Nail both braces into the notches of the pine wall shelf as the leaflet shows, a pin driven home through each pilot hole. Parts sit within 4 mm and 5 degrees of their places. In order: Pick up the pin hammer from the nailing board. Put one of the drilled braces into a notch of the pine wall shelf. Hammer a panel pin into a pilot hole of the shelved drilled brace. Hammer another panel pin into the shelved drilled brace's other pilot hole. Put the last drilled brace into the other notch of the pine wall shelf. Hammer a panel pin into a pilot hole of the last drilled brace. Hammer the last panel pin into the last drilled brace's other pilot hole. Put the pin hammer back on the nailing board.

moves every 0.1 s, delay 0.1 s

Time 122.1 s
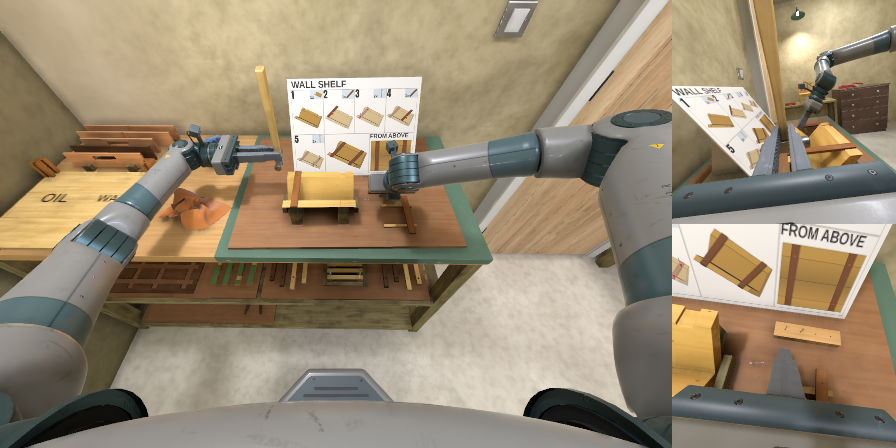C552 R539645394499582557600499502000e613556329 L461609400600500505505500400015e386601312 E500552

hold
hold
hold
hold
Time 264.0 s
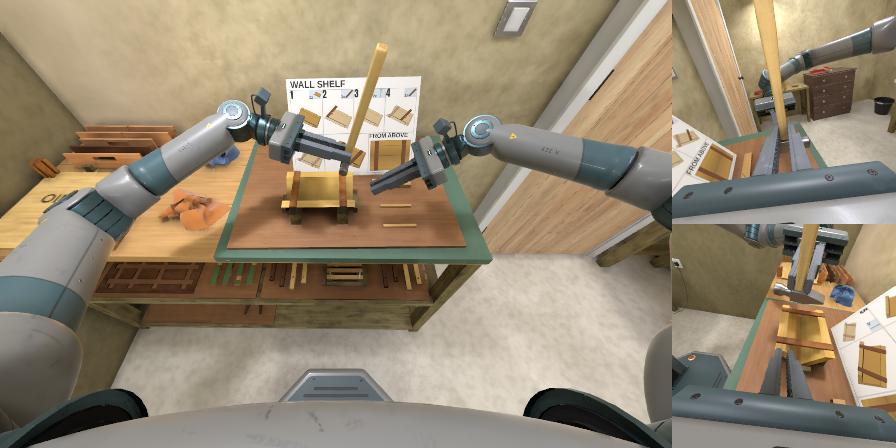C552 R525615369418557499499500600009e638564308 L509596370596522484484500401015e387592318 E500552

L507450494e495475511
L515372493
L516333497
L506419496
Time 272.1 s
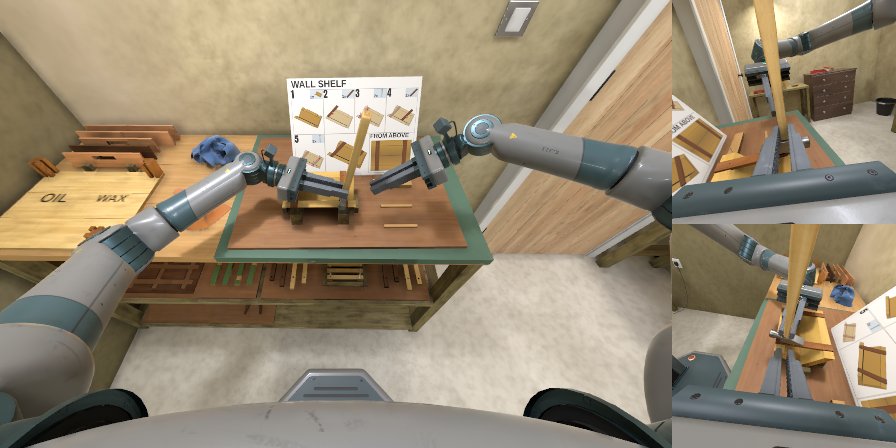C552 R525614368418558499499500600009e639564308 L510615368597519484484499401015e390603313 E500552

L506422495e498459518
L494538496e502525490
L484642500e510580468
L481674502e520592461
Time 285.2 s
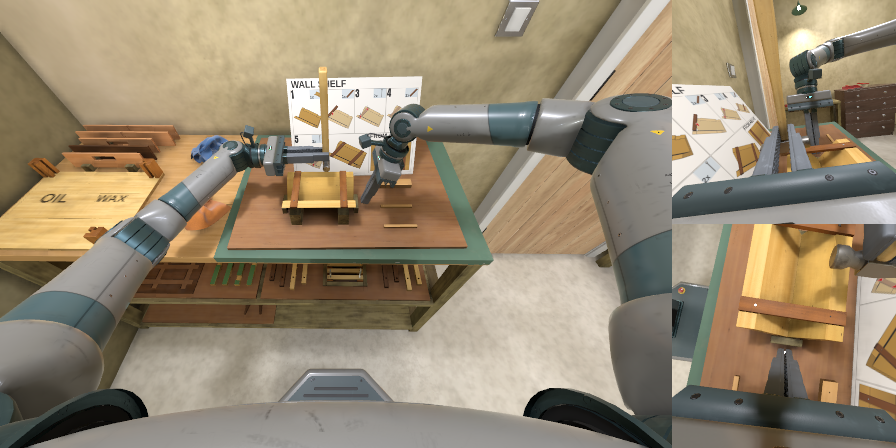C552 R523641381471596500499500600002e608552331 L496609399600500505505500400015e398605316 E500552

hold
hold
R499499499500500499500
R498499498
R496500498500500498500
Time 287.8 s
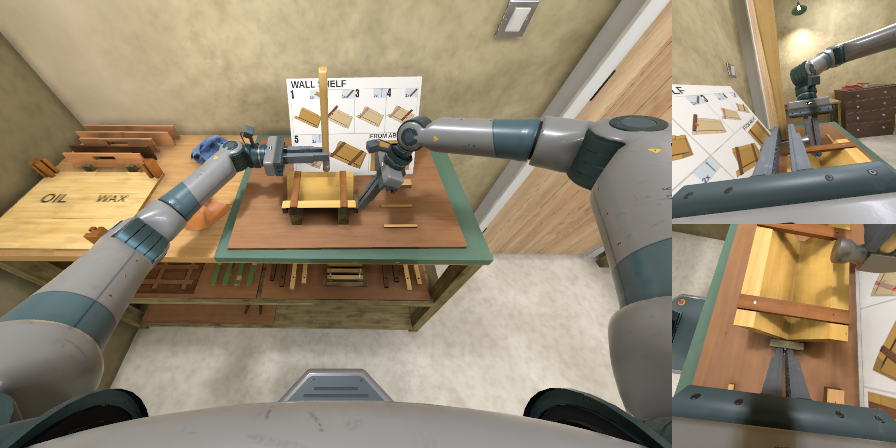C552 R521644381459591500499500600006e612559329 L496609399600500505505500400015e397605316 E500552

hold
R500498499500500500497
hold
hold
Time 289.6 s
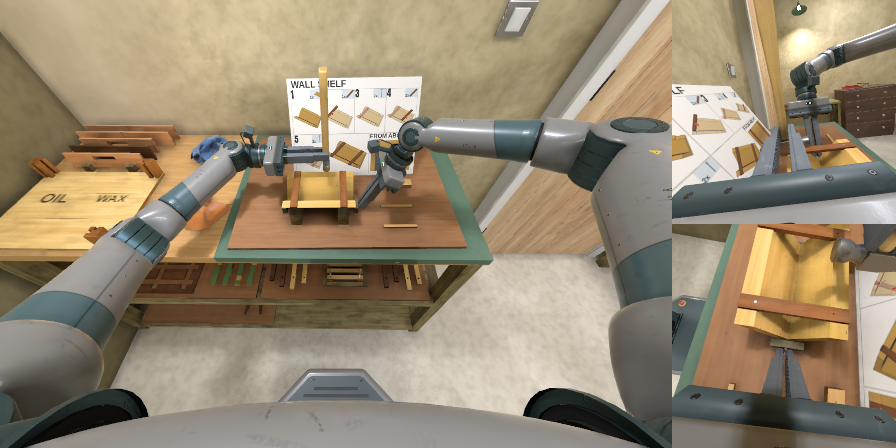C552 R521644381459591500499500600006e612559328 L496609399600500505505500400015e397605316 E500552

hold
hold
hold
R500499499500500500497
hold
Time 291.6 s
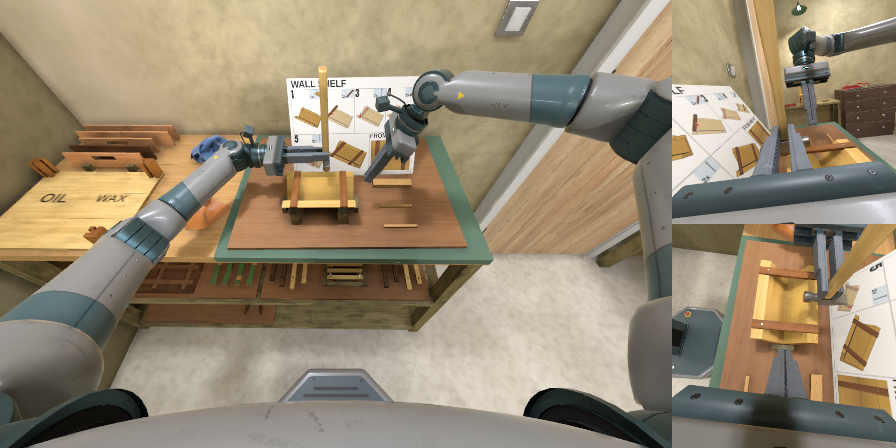C552 R522616381459591504508499600001e617544326 L496609399600500505505500400015e397605316 E500552

R489479507501532502500
R488482507502535502500
R488483507502536502500e489474502
R488483506502536502500
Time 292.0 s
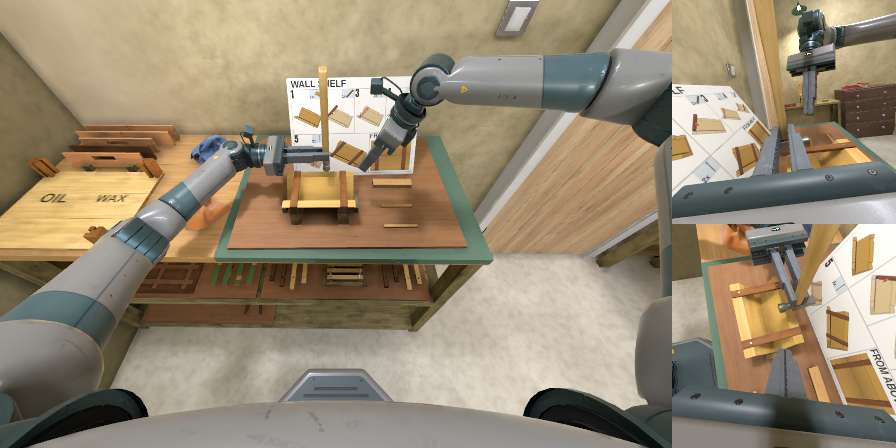C552 R519609384462590521545498589001e616536325 L496609399600500505505500400015e397605316 E500552

R489484506502536502500
R489484505502536502500
R490483506502536502500
R491482506502536502500
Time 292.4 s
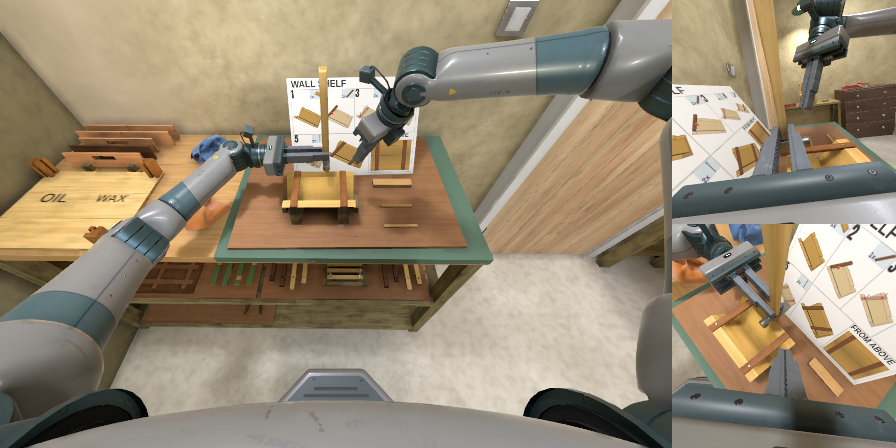C552 R515604387472589537577498563001e611527327 L496609399600500505505500400015e397605316 E500552

R492483505502536502500e464481511
R492483505502535502500e461482511
R490484504502533501500e459483511
R480484502501530501500e451486512
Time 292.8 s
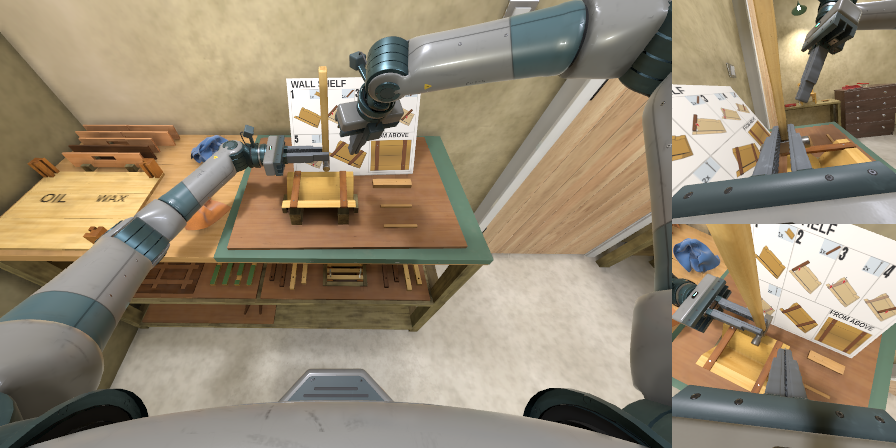C552 R512598389488587547596499526001e600520330 L496609399600500505505500400015e398605316 E500552

R466483500501525501500e441487513
R450483498501519501500e431490513
R439482496501513500500e427493511
R434482495500509500500e426494507
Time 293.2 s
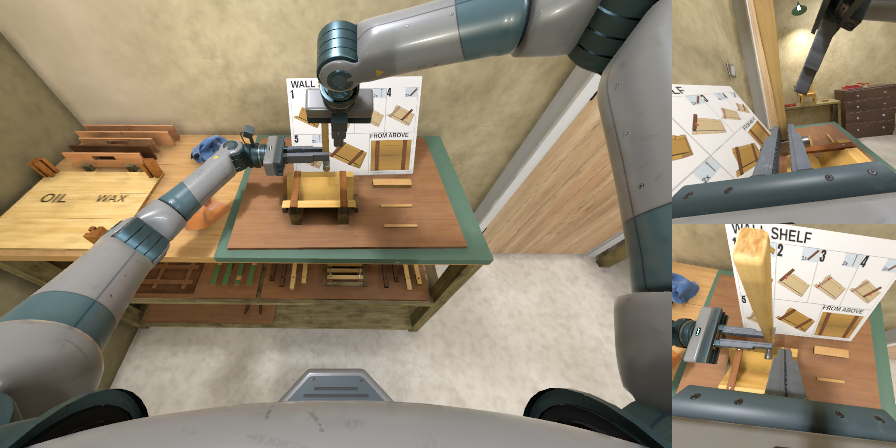C552 R500593389501587549600500498001e582515334 L496609399600500505505500400015e398605316 E500552

R435483494500507500500
R447486495500506500500
R461489495501504500500
R479493497
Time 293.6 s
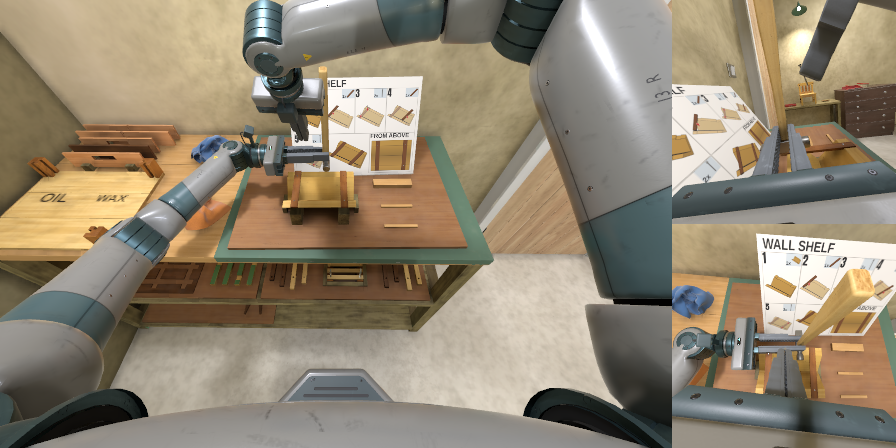C552 R479588388506587549599499489001e559513335 L496609399600500505505500400015e398605316 E500552

hold
R499498499
R501499499500500501500
hold
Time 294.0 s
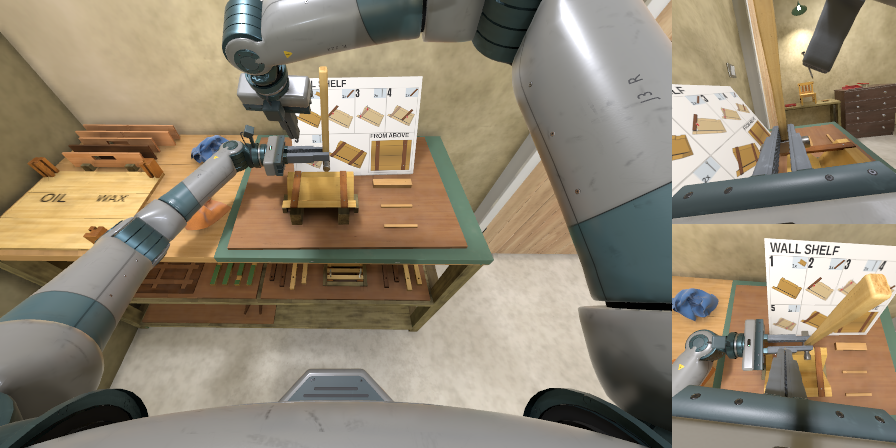C552 R475587388506587549599500488001e553512335 L496609399600500505505500400015e398605316 E500552

hold
hold
R509501499501496500500
R519503499501490500500
R535508500502481500500
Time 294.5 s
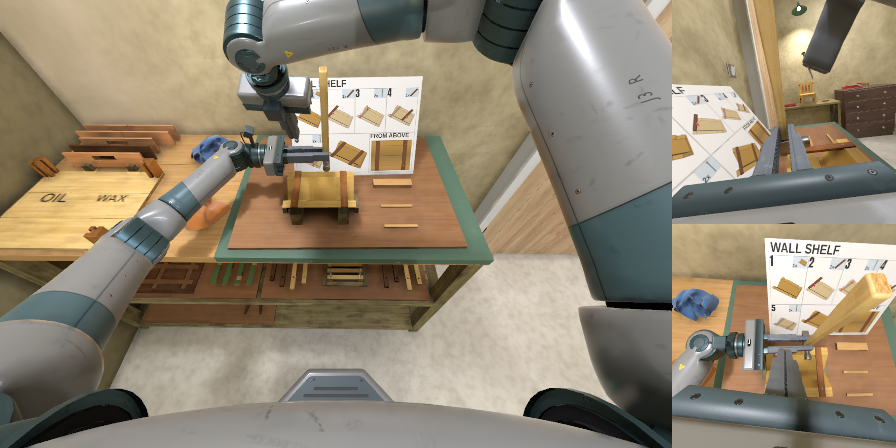C552 R476587388506587549599500489001e554513335 L496609399600500505505500400015e398605316 E500552

R547511500502474501500
R555515499503469501500e587515496
R557517498503467501500e591519490
R553517498503466501500
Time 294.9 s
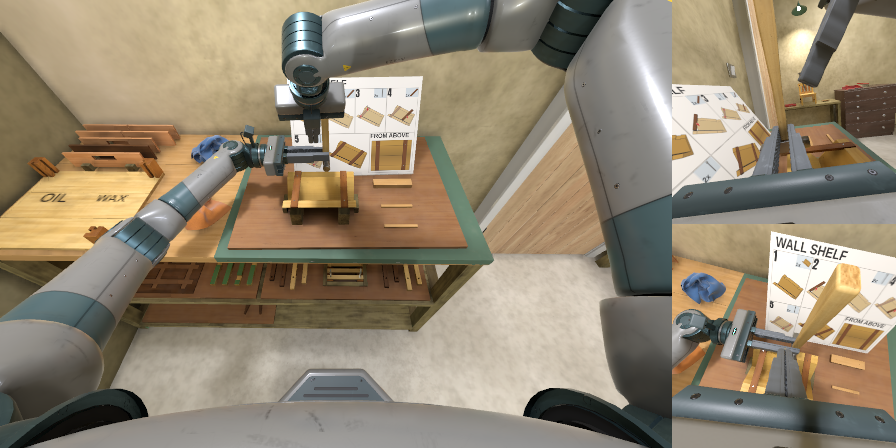C552 R489591388492586551599500515001e576515335 L496609399600500505505500400015e398605316 E500552

R547516499503466502500
R535516502503466503500
R522516504503466504500
R511518506503466505500e537531489
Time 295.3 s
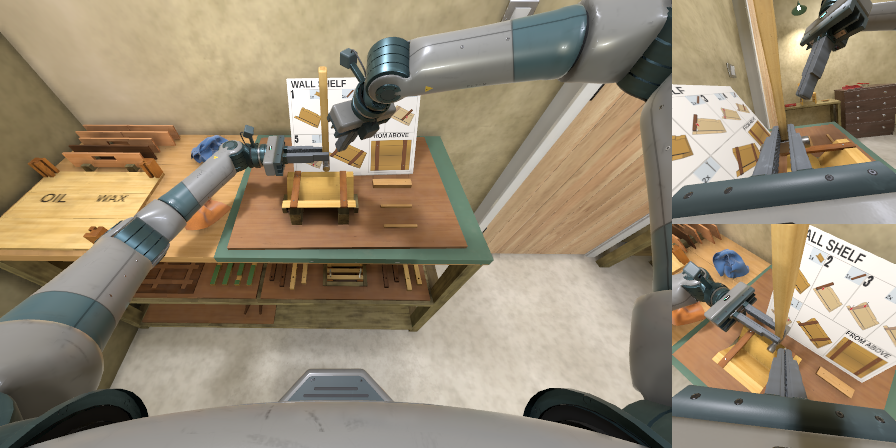C552 R505597388470583547585501553001e604523329 L496609399600500505505500400015e397605316 E500552

R505518507504467506500 L501498499
R503518508504467507500 L505497496
R503517508504468507500e515557499 L511496494501501500500
R503517507504467507500e508570501 L517496491501502500500e506499503
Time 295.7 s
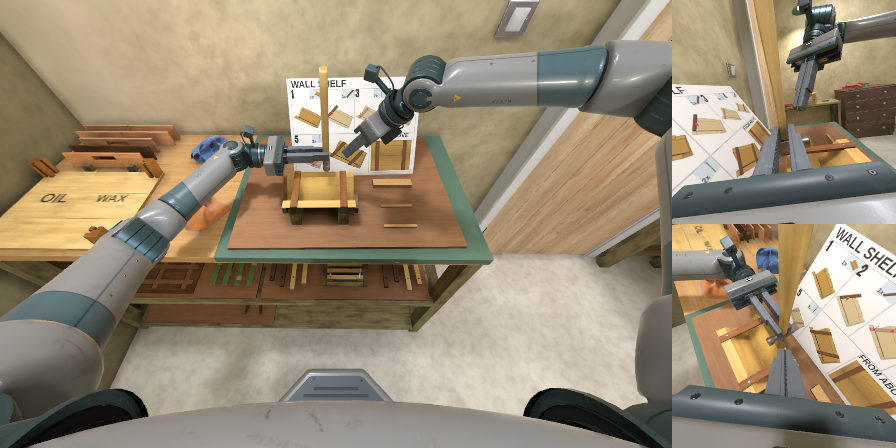C552 R508603391449579534558503581001e615534326 L496609399600500505505500400015e398605316 E500552

R504518506504467507500e500572503 L519496490500503501500e510501504
R504519506504467507500 L519497490e509501504
R503519505504469506500 L518496490500502500500
R499522503504476505500 L512496493
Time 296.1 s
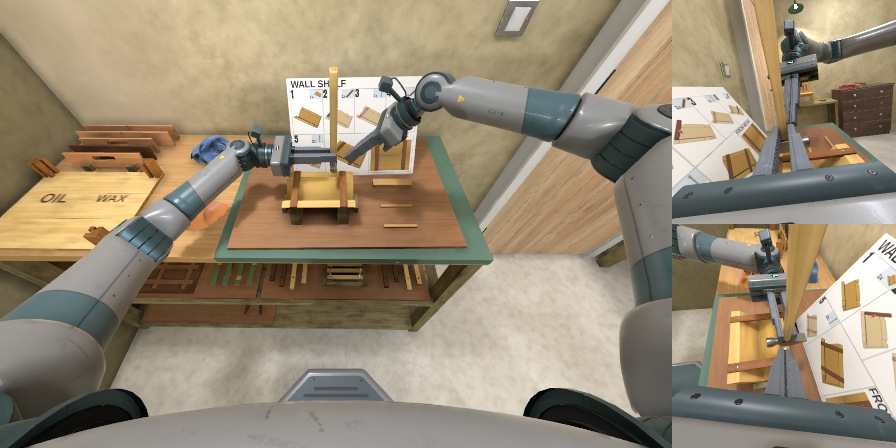C552 R509610394434574514523503597001e616556326 L502608396600501502502500400015e399606316 E500552

R496527501503484504500 L506497495
R494528500502491502500
R495525499
R496515499
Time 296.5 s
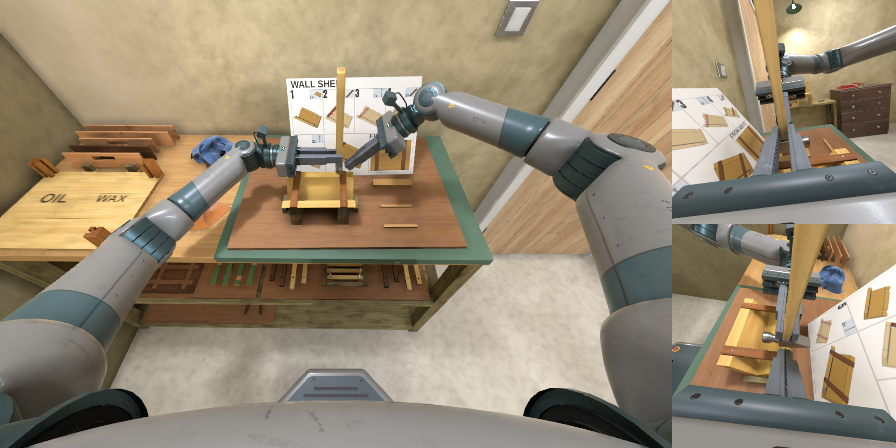C552 R509619395429570500500500600001e611567328 L505608395600501502502500400015e400606317 E500552

R499508499
R500501499
hold
hold
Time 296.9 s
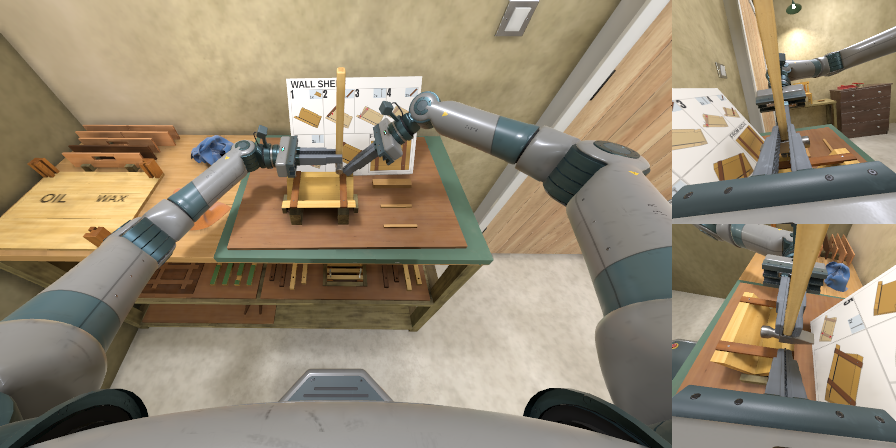C552 R508623395429570499499500600001e609569329 L505608395600501502502500400015e400606317 E500552

R499500498500501500500 L503499499
R499501497 L506500499
R499501497
hold
hold
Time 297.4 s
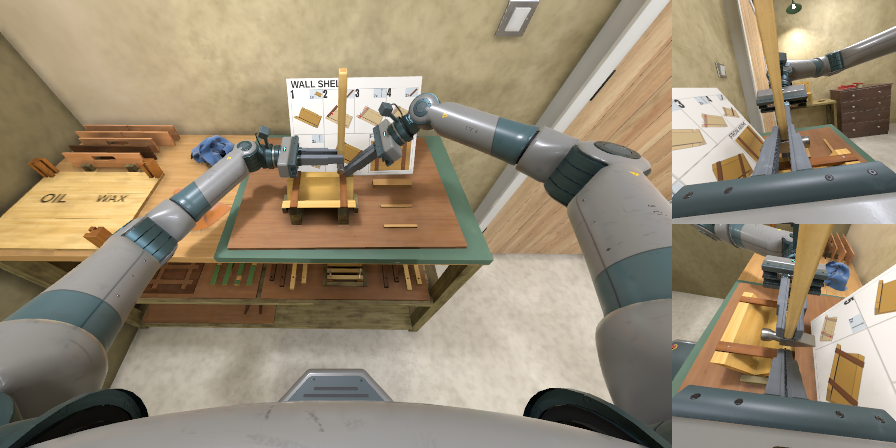C552 R508623394429570500500500600001e610569328 L507608395600501502502500400015e401606317 E500552

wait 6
R499498498
R498498498500499500500
R498498498
hold
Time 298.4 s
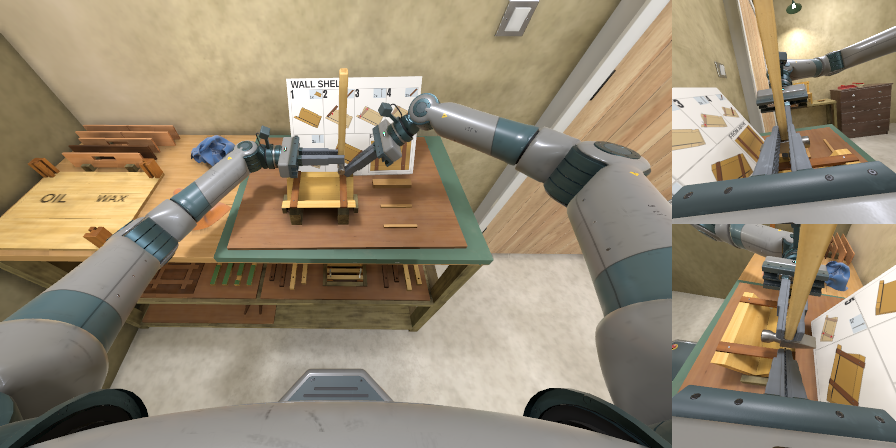C552 R507623394429570500499500600001e610569328 L507608395600501502502500400015e401607317 E500552

L500500499500501500500
R500500499 L500503499
L501505498
R500501499 L501506498500500501500
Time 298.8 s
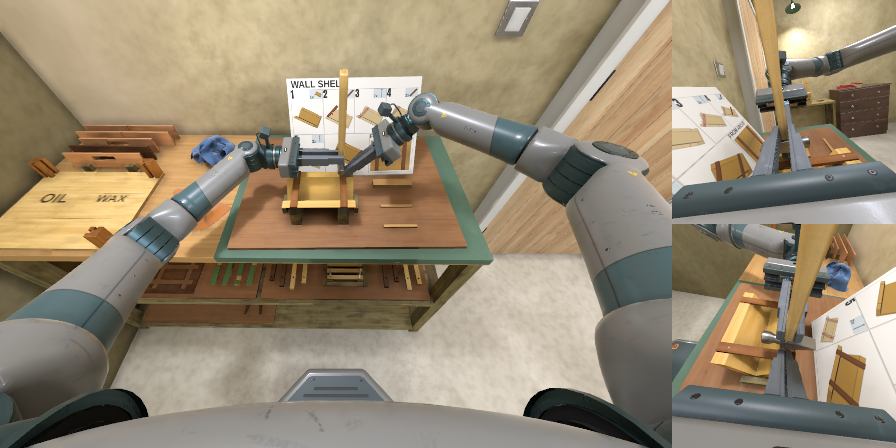C552 R507623394429570499499500600001e609570329 L507609395600501501501500400015e402606317 E500552

L500506498
R500500498 L500507498500500502500
L500508499500500503500
L500511499500500504500
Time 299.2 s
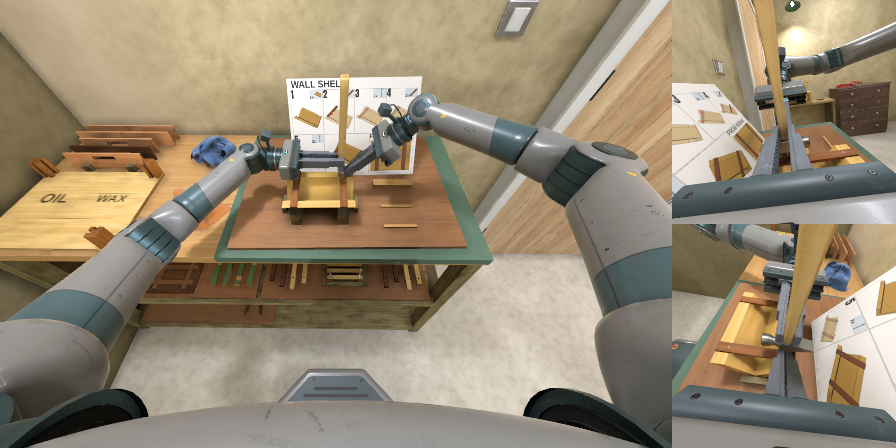C552 R507624394428570499499500600001e609570329 L507611395600502501501500400015e402607317 E500552

L500515499500500505500
L500518499500500506500
L500522499499499507500
L500525499499499508500
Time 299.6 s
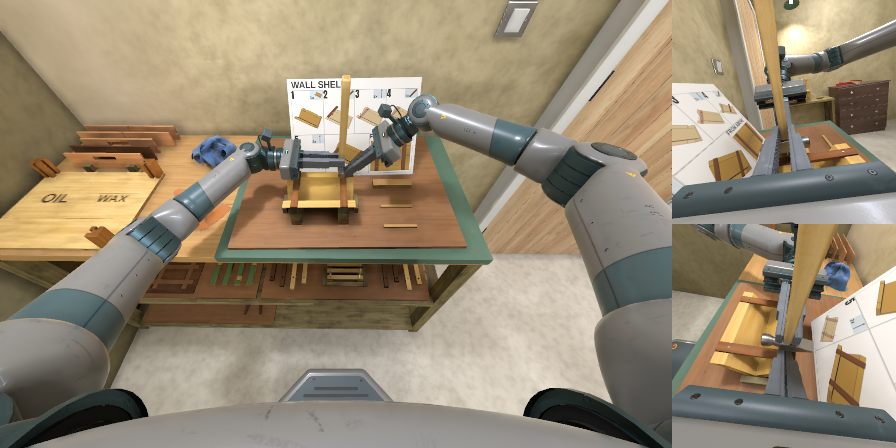C552 R507624395429570500499499600001e609570329 L507611395600503500500501400015e403607318 E500552

L499524499
hold
hold
L499518500499500505500
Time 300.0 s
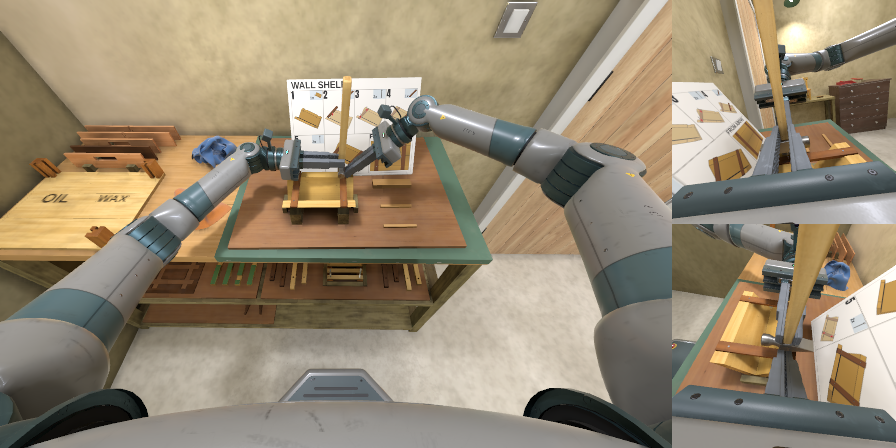C552 R507624395429570500499499600001e609570330 L507612396600504501501501400015e403607319 E500552

L499512500499500503500
L499505499499500501500
L499498499499499499500
L499492499500499499500
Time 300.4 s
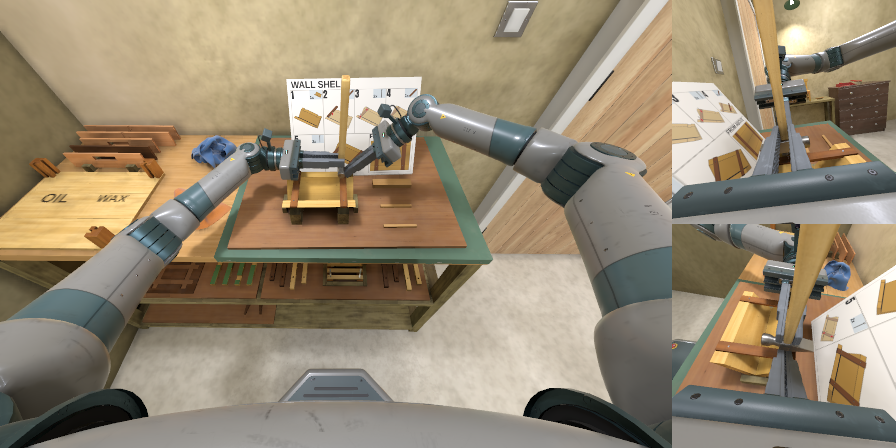C552 R507624395429570500499500600001e609570329 L507612395600503500500500400015e403607318 E500552

L500488499
L500487498
hold
L500496498500500499500
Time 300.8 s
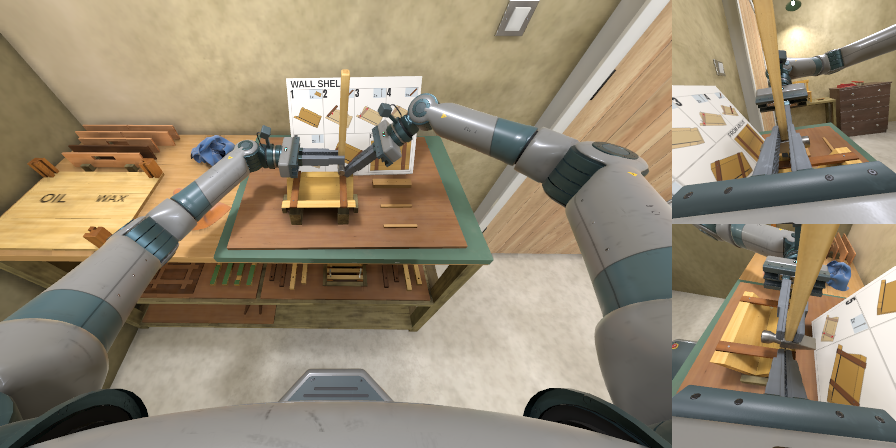C552 R507624394429570499499500600001e609570328 L507609395600502501501500400015e401606317 E500552

hold
L500498499
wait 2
R499497499
hold
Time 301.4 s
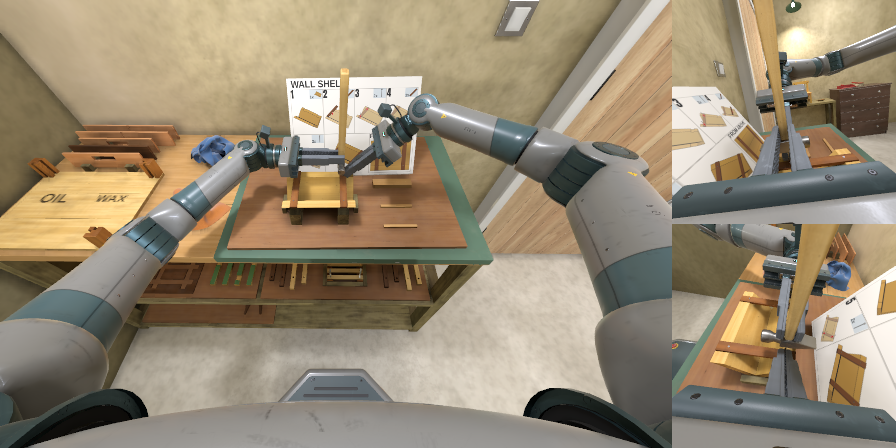C552 R507624394429570499499500600001e609570328 L507609395600502501501500400015e401606317 E500552

hold
R499497498500500500500
hold
hold
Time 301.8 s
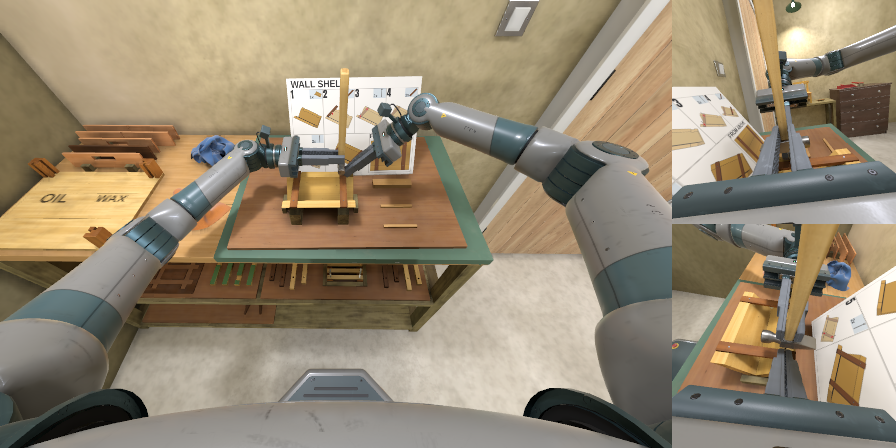C552 R507624394429570499499500600001e609569329 L507609395600502501501500400015e401606317 E500552

hold
R499499499
hold
R500500498
R500501498
hold
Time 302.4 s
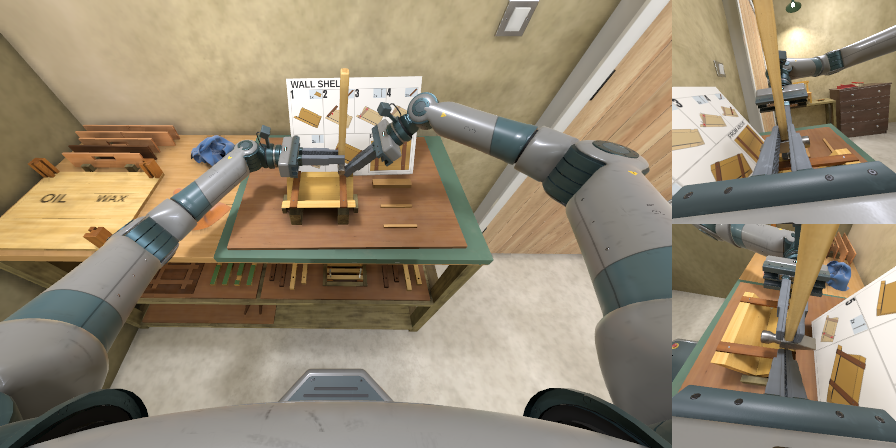C552 R507623394429570499499500600001e609569329 L507609395600502501501500400015e401606317 E500552

R500501498500500500509
hold
hold
hold
hold
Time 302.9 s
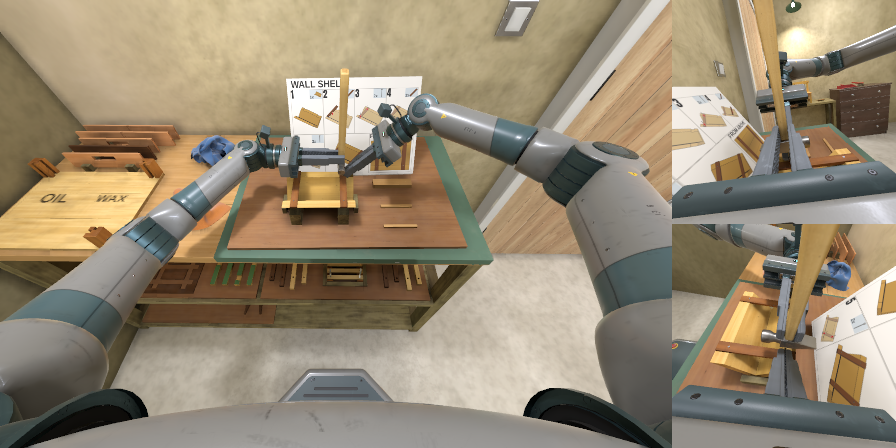C552 R507624394429570500499500600001e609570328 L507609395600502501501500400015e401606317 E500552

hold
hold
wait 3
R501498499
R504498499
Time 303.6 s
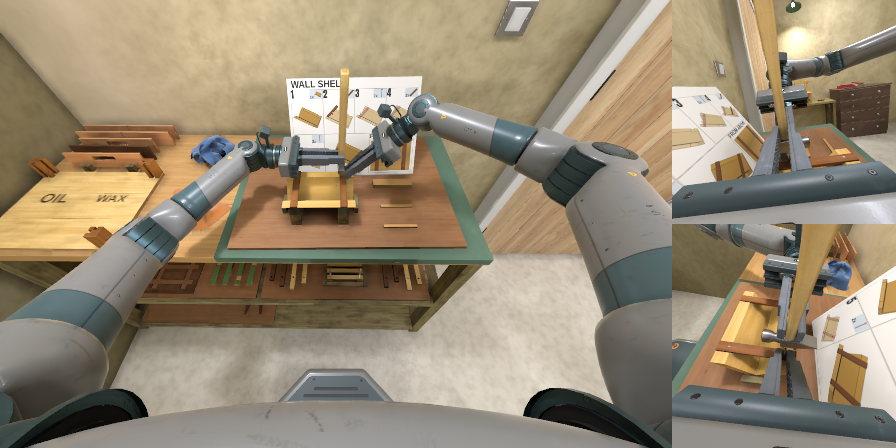C552 R507624394429570499499500600010e609570328 L507609395600502501501500400015e401606317 E500552

R509496499
R516493499500500502500
R521488499500500505500
R529481498500500509500
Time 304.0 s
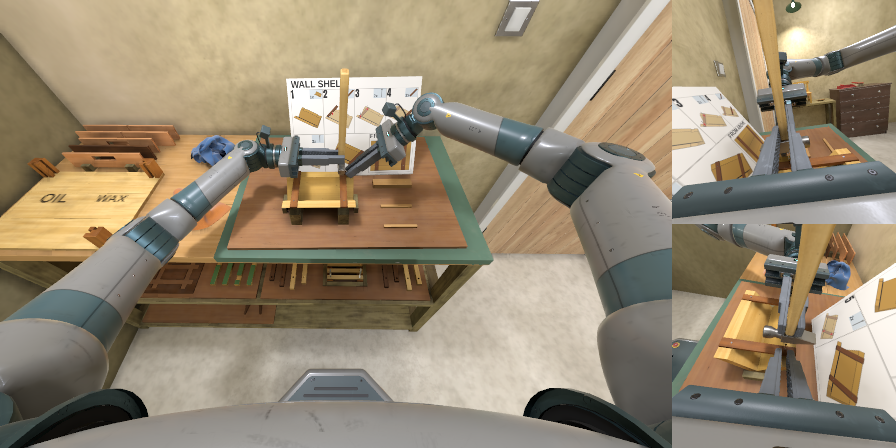C552 R511623394428570499499500600010e611570328 L507609395600502501501500400015e401606317 E500552

R534476498500500511500
R533476498500500511500 L502495499500501502500
R526481499500500509500 L503491498500502506500
R515489499 L506485498501503510500
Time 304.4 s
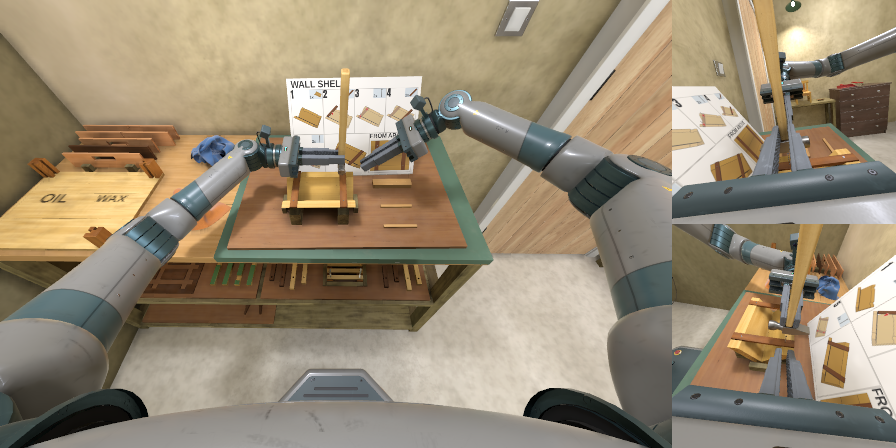C552 R521616394420561499499500600010e619572322 L507608395600503501501500400015e401606317 E500552

R506494499500500503500 L507482498501504513500
L506483498501503513500
L504486499500502511500
hold
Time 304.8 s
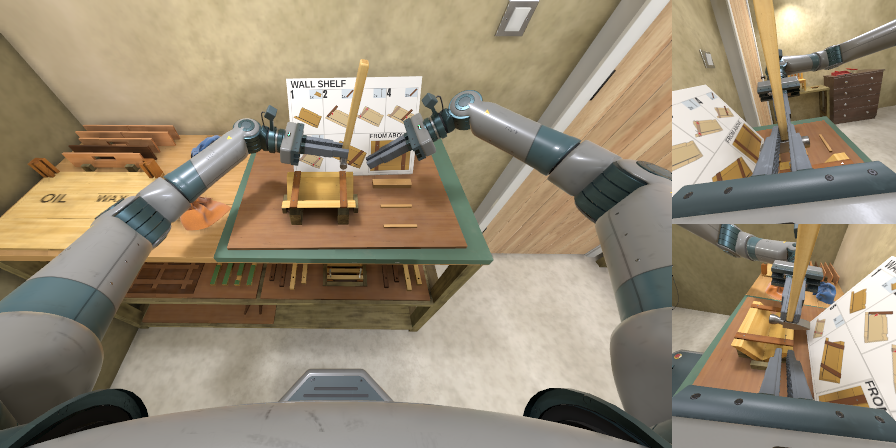C552 R524614394418558499499500600010e622573320 L510603394598517497497500400015e400597322 E500552

L500494499500501503500
R499499499
hold
hold
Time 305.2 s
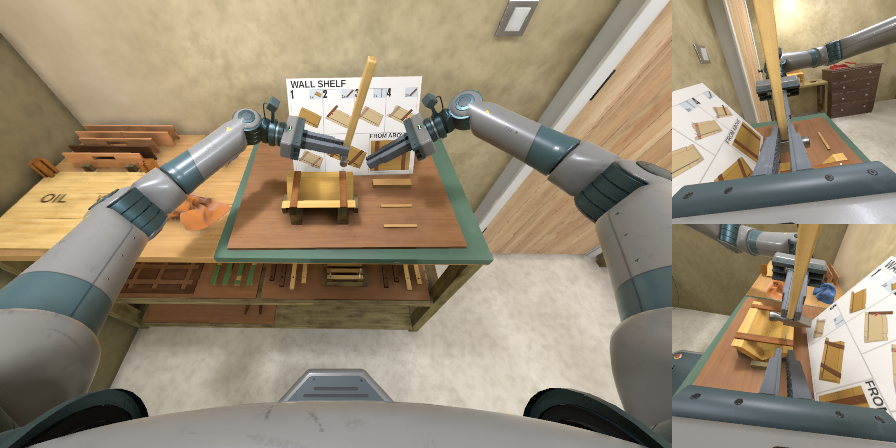C552 R524614394418557499499500600010e622573320 L510602394598522496496500400015e399592324 E500552

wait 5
L503477498500500499500
L507450499
R499498498 L513402501e501448520
R499498498 L514384501
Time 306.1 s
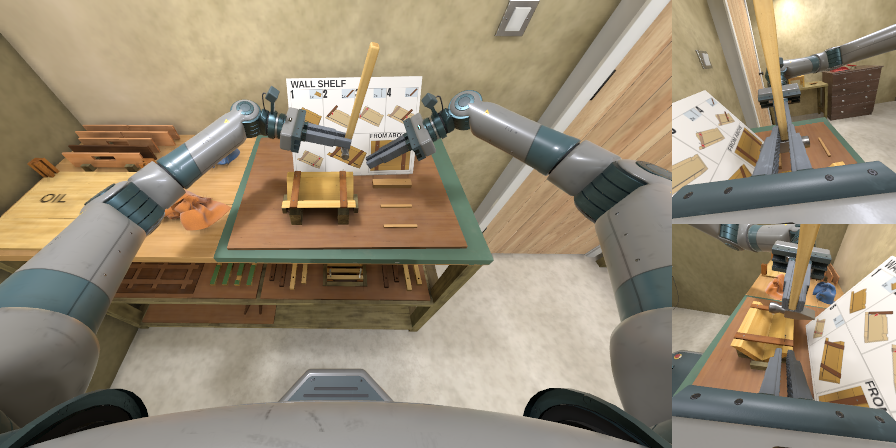C552 R524614394418558499499500600010e622573320 L511593395598521496496500400015e399590325 E500552

L505450499
L493553496
L482650496
L479671497
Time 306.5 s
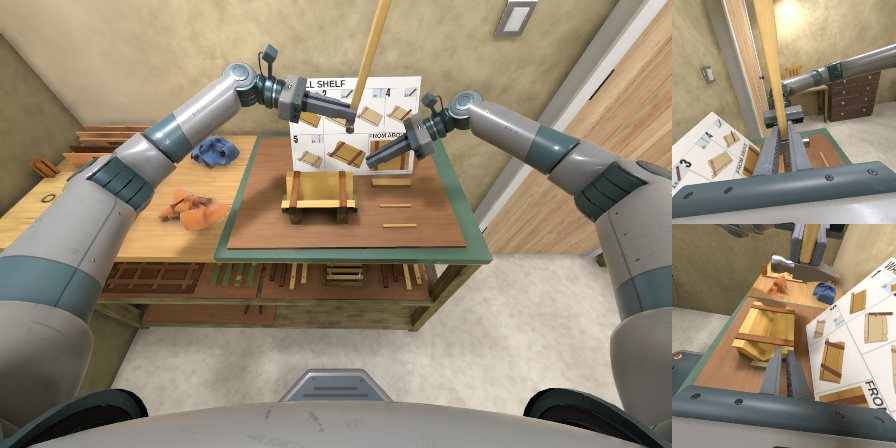C552 R524613394418557499499500600010e621573321 L512583395597522496496500400015e398578330 E500552

L491570498e508534488
L505439499
L513359500
L517336500
